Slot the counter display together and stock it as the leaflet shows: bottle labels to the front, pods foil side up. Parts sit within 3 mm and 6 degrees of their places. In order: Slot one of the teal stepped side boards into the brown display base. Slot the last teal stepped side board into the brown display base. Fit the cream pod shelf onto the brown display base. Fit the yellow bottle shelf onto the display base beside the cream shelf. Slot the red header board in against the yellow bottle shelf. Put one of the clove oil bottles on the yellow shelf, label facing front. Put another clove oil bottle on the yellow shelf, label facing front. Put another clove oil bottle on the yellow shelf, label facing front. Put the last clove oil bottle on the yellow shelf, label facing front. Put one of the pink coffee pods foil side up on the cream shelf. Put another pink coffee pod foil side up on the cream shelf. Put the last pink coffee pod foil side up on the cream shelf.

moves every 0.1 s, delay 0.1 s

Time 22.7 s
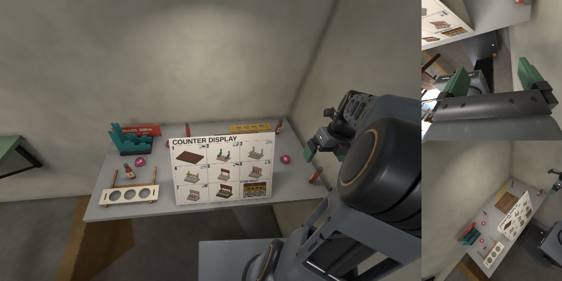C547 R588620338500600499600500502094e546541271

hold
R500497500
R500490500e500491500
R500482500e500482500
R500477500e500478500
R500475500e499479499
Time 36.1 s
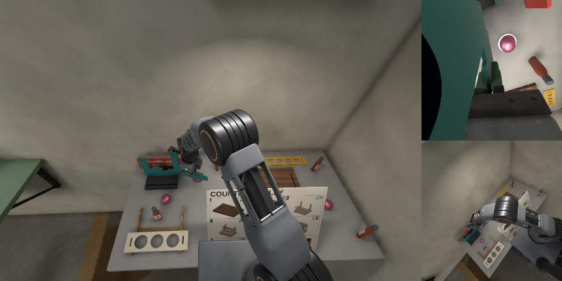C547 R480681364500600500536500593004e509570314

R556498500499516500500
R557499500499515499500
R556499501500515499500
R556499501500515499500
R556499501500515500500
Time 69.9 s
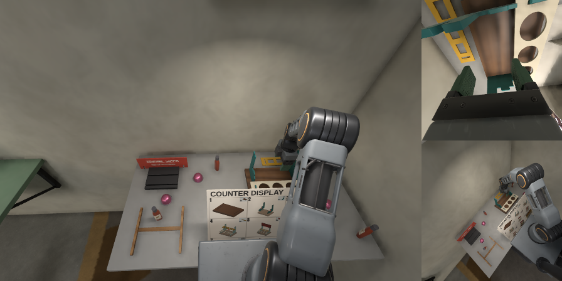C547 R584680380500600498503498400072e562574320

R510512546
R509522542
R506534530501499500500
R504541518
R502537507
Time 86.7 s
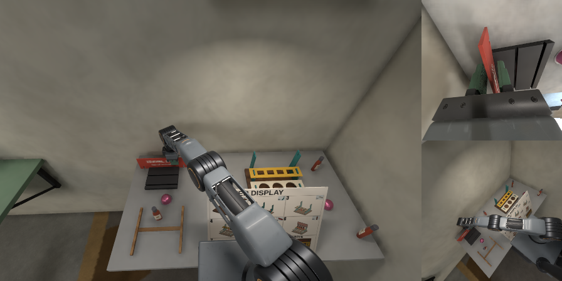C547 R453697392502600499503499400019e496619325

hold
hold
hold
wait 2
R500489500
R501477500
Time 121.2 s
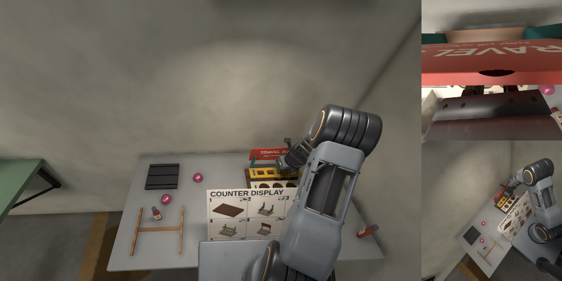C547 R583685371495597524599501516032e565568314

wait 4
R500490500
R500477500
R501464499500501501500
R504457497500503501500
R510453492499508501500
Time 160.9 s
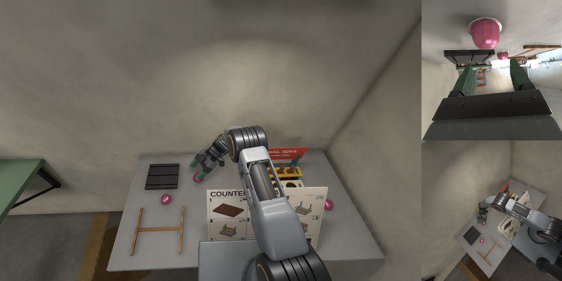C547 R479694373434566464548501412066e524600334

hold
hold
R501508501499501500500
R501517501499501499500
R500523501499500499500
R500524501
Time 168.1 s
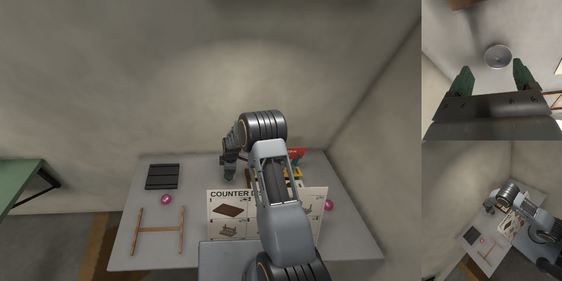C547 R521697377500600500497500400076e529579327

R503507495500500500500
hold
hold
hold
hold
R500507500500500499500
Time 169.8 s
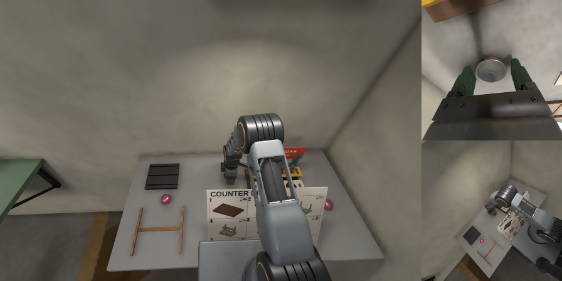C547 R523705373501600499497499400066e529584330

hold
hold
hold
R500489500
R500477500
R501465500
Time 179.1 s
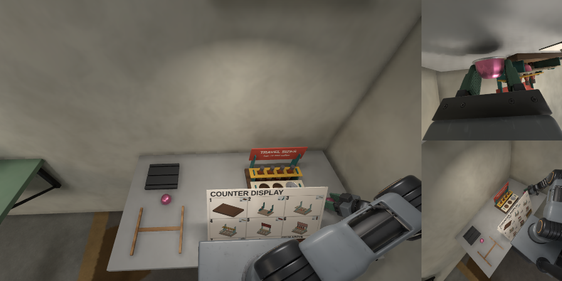C547 R632702341457568560418498443047e609600291

R471487485471492507500
R474498481466493504500
R481503478464495500500
R489504477464496495500
R497504478466496490500
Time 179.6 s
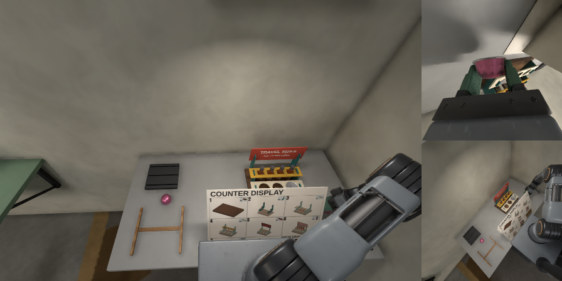C547 R620697332447584513425461447047e601590298

R503502481468497485500
R510501484470498479500
R516500488473498475500
R521500494477497472500
R524502500481497470500
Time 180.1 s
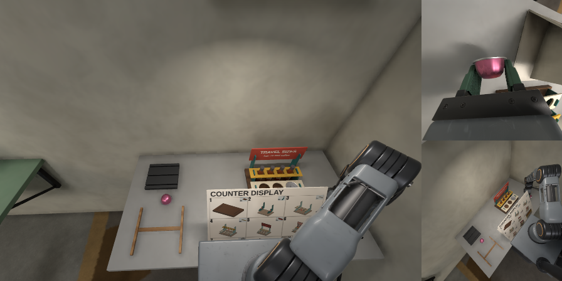C547 R624698322480588456412464469047e595589307

R524510506486497469500
R522519510491496472500
R513524507495497483500
R504522503498499493500
R501514500
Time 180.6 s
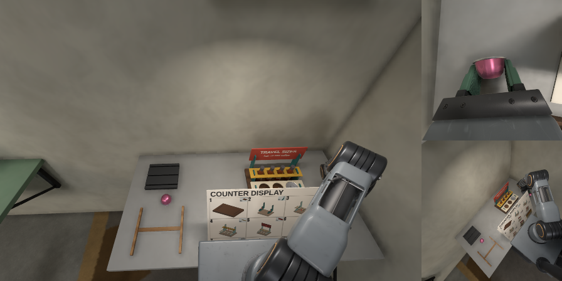C547 R634705325519578440405499469047e590599316

hold
hold
R500500500500500500500
hold
hold
hold
R500500500500500500533
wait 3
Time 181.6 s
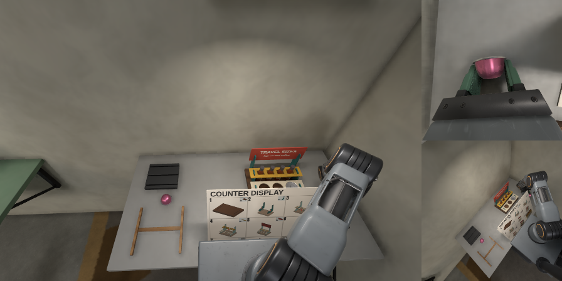C547 R634707325519577439405500469047e590602317

hold
hold
hold
hold
hold
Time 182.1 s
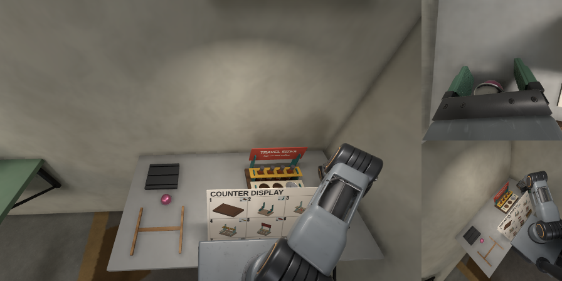C547 R634707325519577439405500469080e590602317

hold
R500492500501499500500
R499484501502499501496
R498483503508501507500
R497487505516501513500
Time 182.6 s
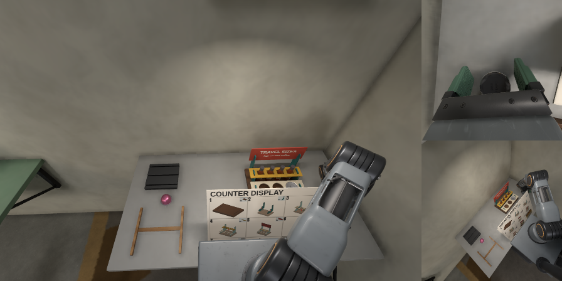C547 R634704325520578441405500468080e590598316

R498489507523501515506
R497490509527501513500
R498490510528502509500
R499492510528502504500
R500498507521502500500
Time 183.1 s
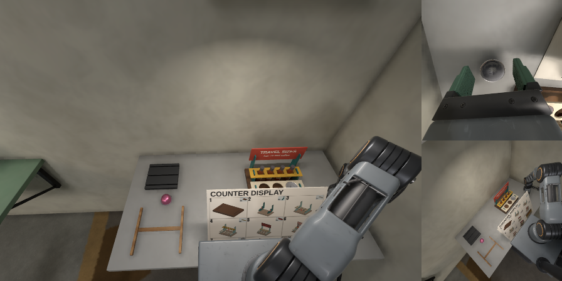C547 R632698329499598478406492468076e593584305

R501503504512502499500
R501504502506501499500
R500502501
hold
hold
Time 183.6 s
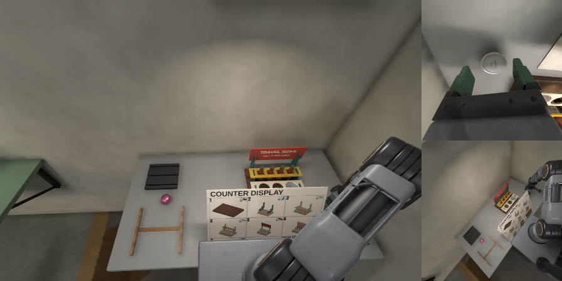C547 R632698331499600500405499469076e594580301

hold
R498508501
R496516502499501500500
R496517502
R498513501
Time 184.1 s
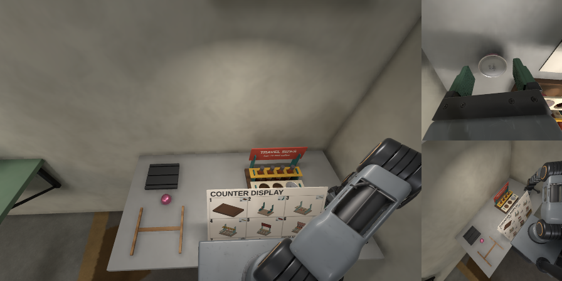C547 R631703332499600499405499469076e594583302

R500507500
hold
R500500500
R500500499500500500477
R500500500
R500500500
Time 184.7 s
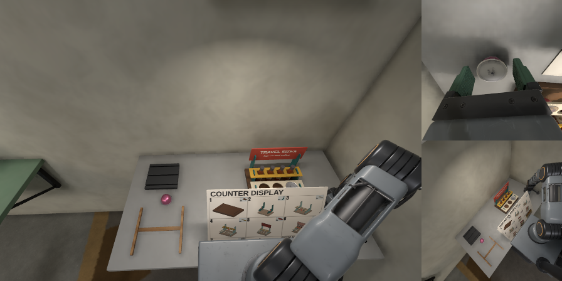C547 R631705332499600499405499469076e595585304

hold
hold
hold
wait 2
R500489501
R498478503500498500500
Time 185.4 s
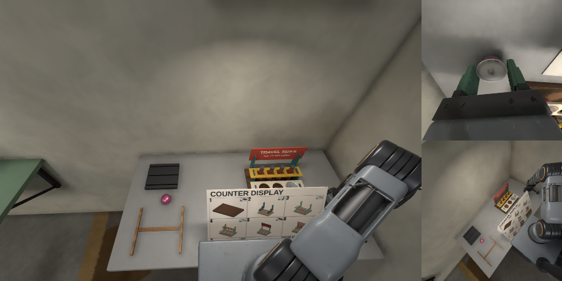C547 R631705332499600499405499469056e595585304

R489468509500491500500
R479465515501484500500
R470466521501478499500
R464471523501474500500
R459475523501471500500
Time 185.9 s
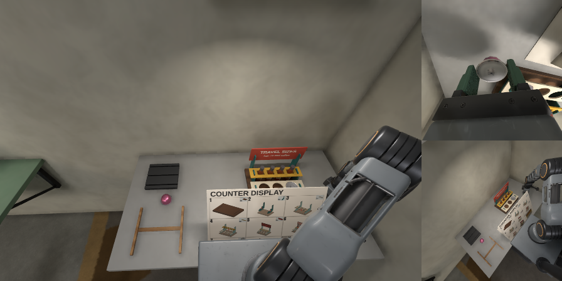C547 R625691337500600500411500454056e586573303

R457478521501470500500
R454481519501469500500
R452484517501468500500
R450488514501466500500
R450493511502466500500
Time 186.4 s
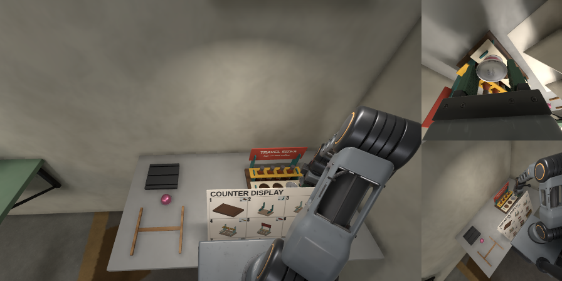C547 R599678349501600502455502411056e570562305

R455506507502470500500
R463520504501475500500
R478527502500485500500
R492526501
R499516500
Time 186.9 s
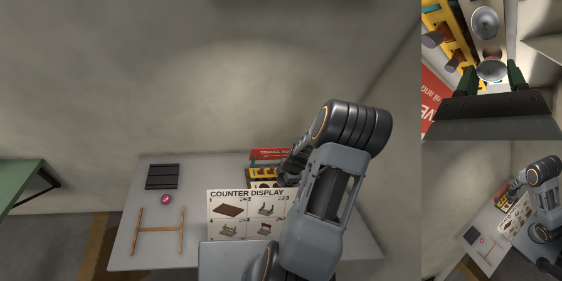C547 R578683353499600504503504400056e561562310

hold
R500500499
hold
hold
hold
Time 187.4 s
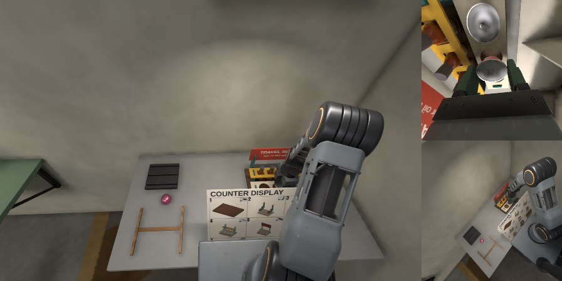C547 R578687353499600504503504400056e562564312

R500510501500499500500
R501520502
R501522502500499499500
R500518500
R499510500
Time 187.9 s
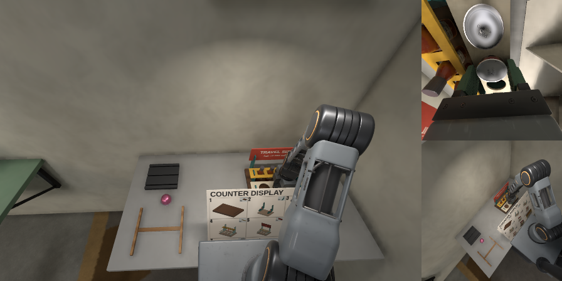C547 R578695353500600504505504400056e563569316

R500503500
hold
hold
hold
R500500500500500500514
R500500500500500500504
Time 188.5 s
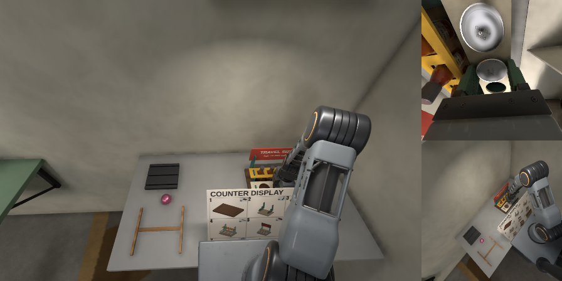C547 R578697353500600504504504400056e564571317

hold
hold
hold
hold
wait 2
R500489500
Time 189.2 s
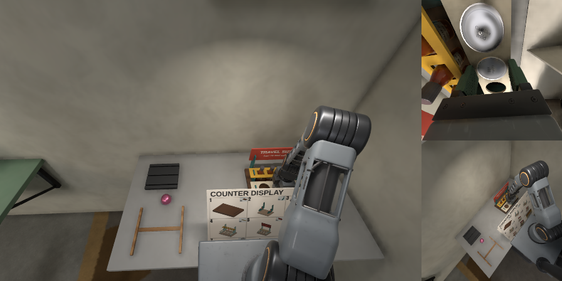C547 R578697353500600504504504400060e564571317

R500477500
R497465499500499501500
R492458499499498502500
R479459499498495502500
R466465497496492504500
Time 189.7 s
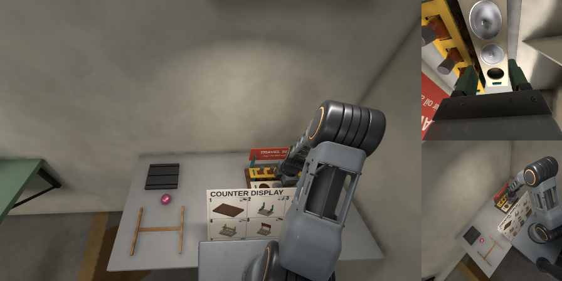C547 R576683353499600504506504400060e560561310

R455475497495489505500
R450484496495488506500
R447492496495487507500
R445497496494486507506
R446501496494486507500
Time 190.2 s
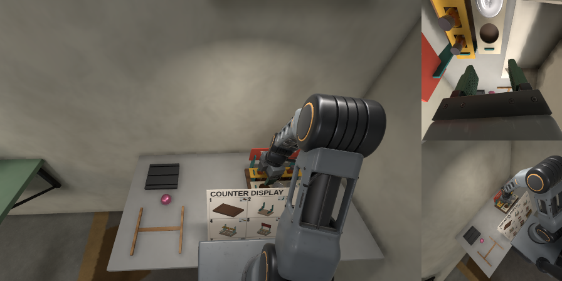C547 R553670351490599495525498403060e548554303

R445503495494486507500
R446504495494486507500
R446505495494486508500
R446507495494486508500
R447509496494486507500
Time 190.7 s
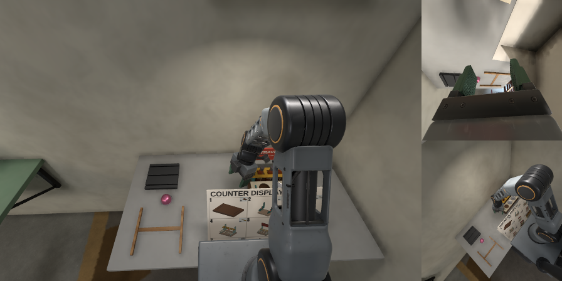C547 R524671349481596481550492414066e536556308

R446510496494485507500
R446510495494485508500
R447510495493486508500
R448510495493486507500
R448511496493486507500
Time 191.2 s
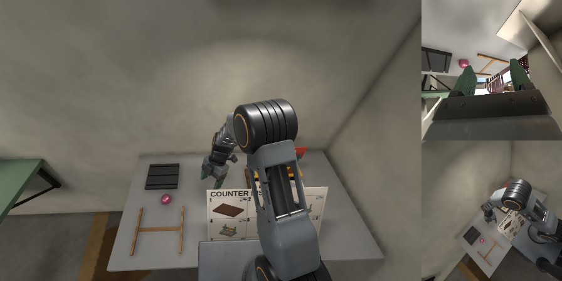C547 R495675347476590464572491431066e522565315

R447511495493485507500
R448511495493485508500
R449512495493485508500
R449514495493486507500
R449516495492486507500
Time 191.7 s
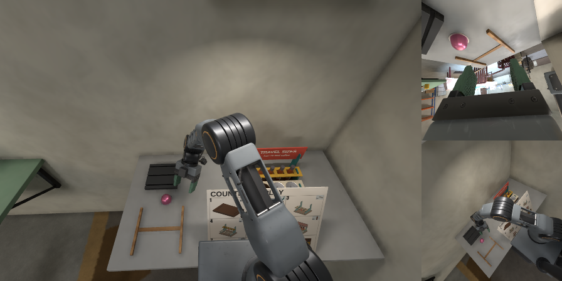C547 R470680344477582448588494452066e507579320

R452519495492486507500
R458522495494488506500
R474526497496493504500
R491526498
R500517500
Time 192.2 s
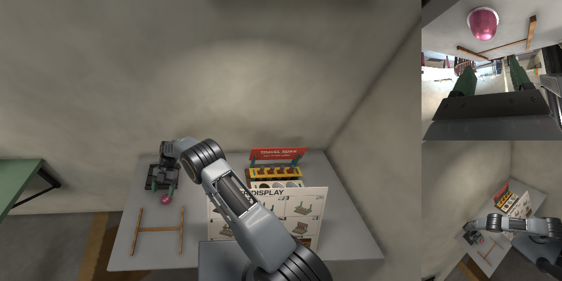C547 R445691342484572433597499476066e494604322

hold
R500501500
hold
hold
hold
R500508501
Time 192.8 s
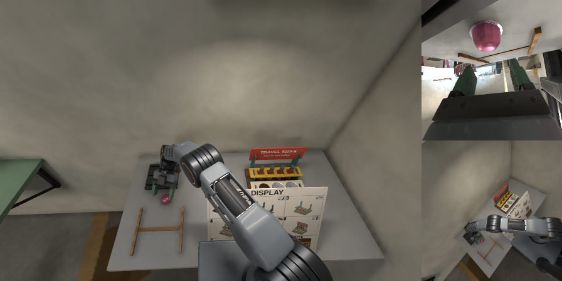C547 R445695342484572432597500476066e493608322

R500516502500499499500
R501522502
R500524501499500499500
R500520500
R500514500
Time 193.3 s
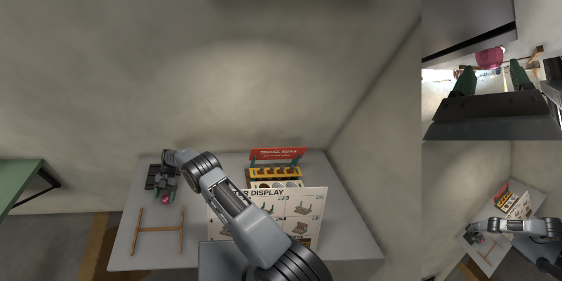C547 R445705343485571431597498477066e492617323

R500507500
hold
hold
R500500500501500500478
hold
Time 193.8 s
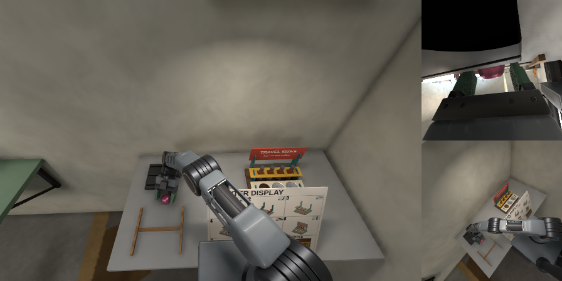C547 R445707343485571431597498477066e493621323

R500500500500500500500
hold
hold
hold
hold
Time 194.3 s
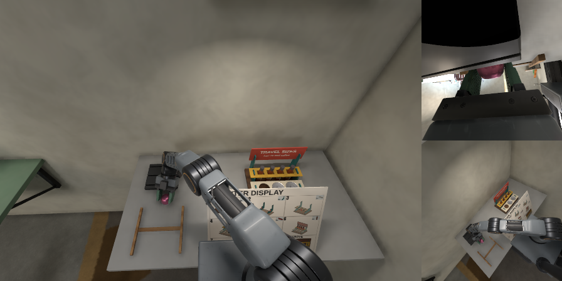C547 R445707343485572432597498477047e492621323

hold
R502490501500500499500
R505480502502501496500
R514479509507503486500
R524485515511504476500
R529490520514505471500
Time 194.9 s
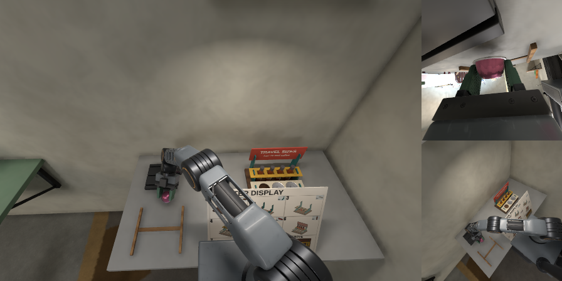C547 R448701344490576435596490474047e493612323

R532493521517505471500
R534494522521505472500
R535495524523505474500
R536496526525504476500
R538496527528502478500
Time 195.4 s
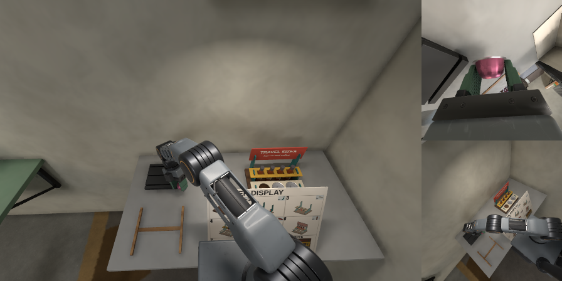C547 R465697356528589463578457455047e492603321

R539496528530501481500
R541496530532500485500
R541498532532497490500
R540500531530495494500
R537503529527493499500
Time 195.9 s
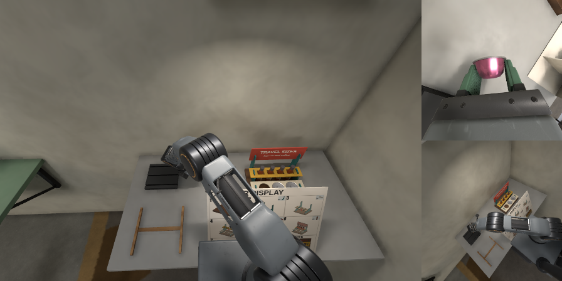C547 R485696370554584506564464432047e495593319

R533507526523492503500
R529515522517492506500
R523522518512493506500
R513524510507496504500
R505521503
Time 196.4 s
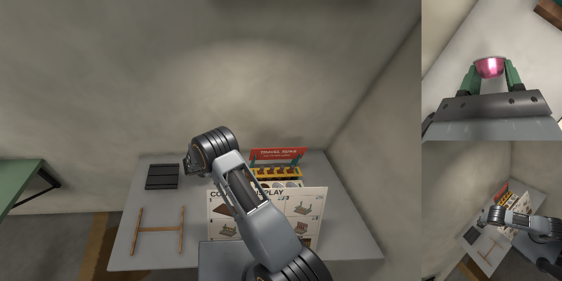C547 R503701385547574548574497432047e502592324

R501513500
hold
hold
R500502500499500501533
hold
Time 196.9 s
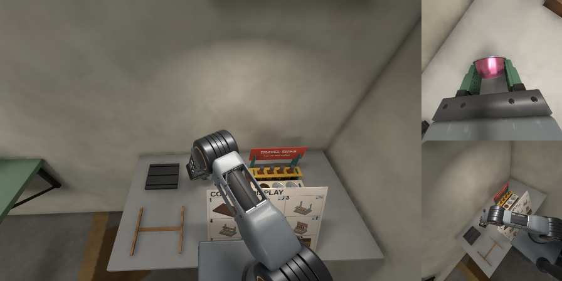C547 R505707386546573551575500433047e502597326

hold
hold
hold
hold
hold
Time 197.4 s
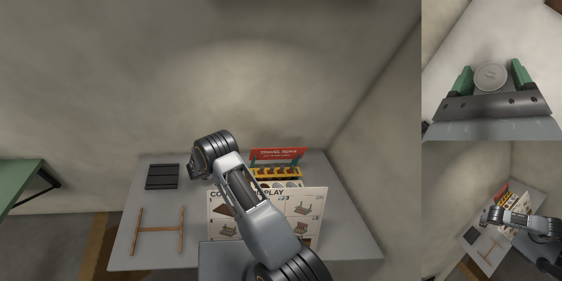C547 R505707386545574550575500433070e502597326

hold
hold
hold
R500490500
R500482500500501500500
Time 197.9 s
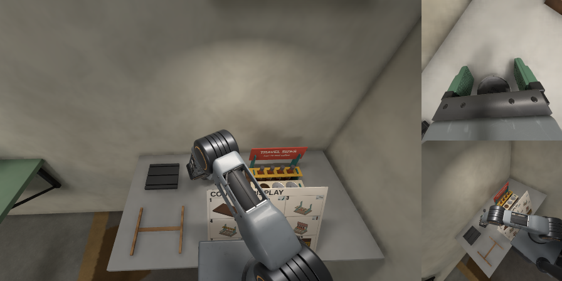C547 R505707386545574550575500433080e502597326

R500483499497506502500
R500489497493512505496
R499492497491516508500
R498494496490518510500
R497494495490519513500
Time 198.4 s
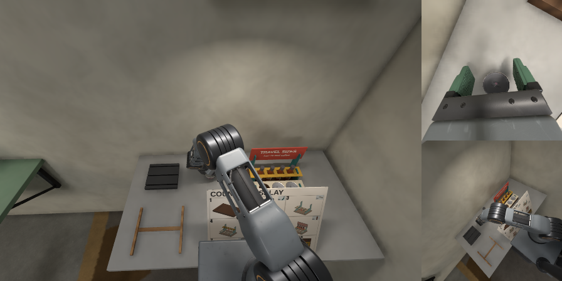C547 R505700384546582533561498420076e504591325

R496495495490520516500
R495495495490520519500
R495494496492519521500
R495494497494518522500
R495496497496516522500
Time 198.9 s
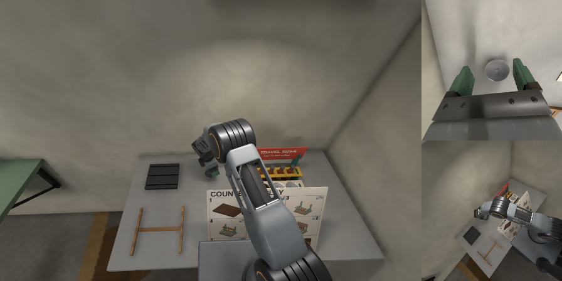C547 R502697382526596507533498405076e512587326

R496501498498512516500
R498506498499507510500
hold
R501502500
hold
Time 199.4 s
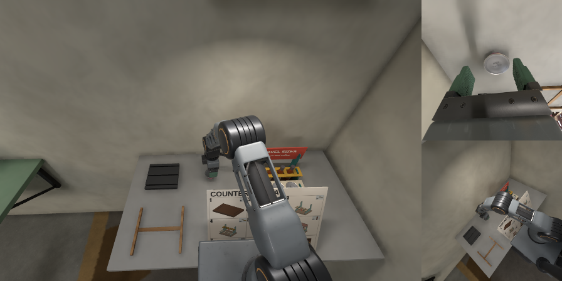C547 R500698381501600500515500401076e517585327

hold
hold
R498508494500501500500
R496516490
R497518492
R499514497
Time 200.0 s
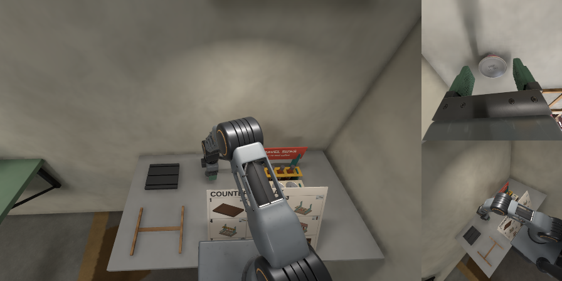C547 R499703378501600500514500401076e516587328

R500509499
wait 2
R501500500500500500477
hold
R500500500
hold
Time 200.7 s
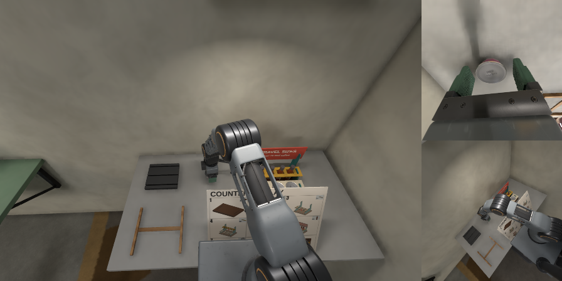C547 R499706378501600500514500401076e516589329

hold
hold
hold
hold
R501488500
R503476499
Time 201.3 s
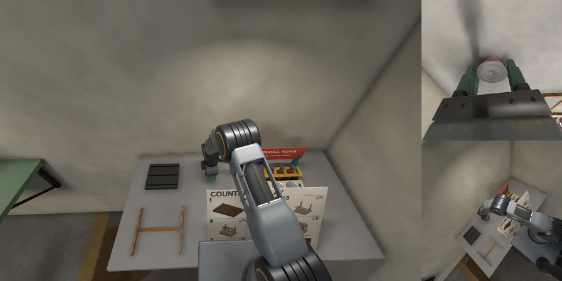C547 R499706378501600500514500401056e516589329

R510464497500501501500
R519458492
R530459488501502500500
R538465485501502500500
R543471483500502500500
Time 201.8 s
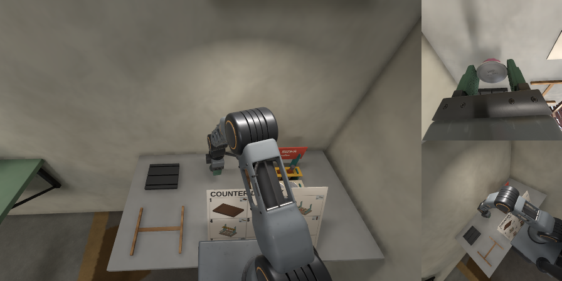C547 R507688375500600501512501401056e522573322

R547475482500502500500
R548479481501502500500
R549482480501503500500
R550486480500503500500
R551489480500503500500
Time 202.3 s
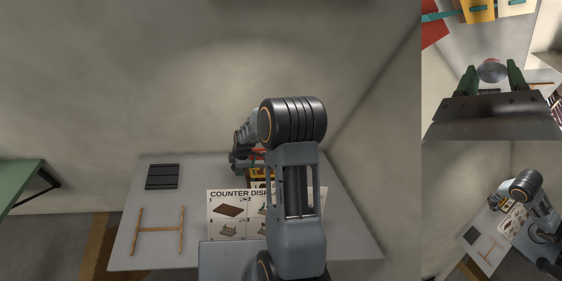C547 R529675366499600503509503400056e536559311

R552496479501502500500
R551504480501502499500
R542520483501502499500
R530533488500502499500
R516537494
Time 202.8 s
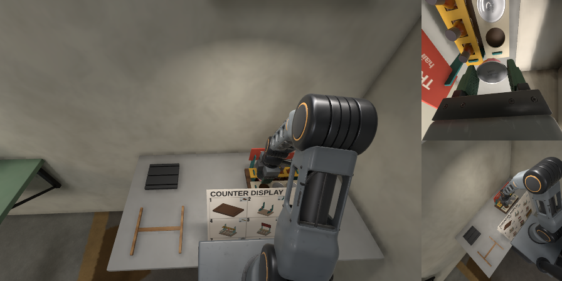C547 R558675354499600505504505400056e549555306

R506531498
R501517499
hold
R500500500
hold
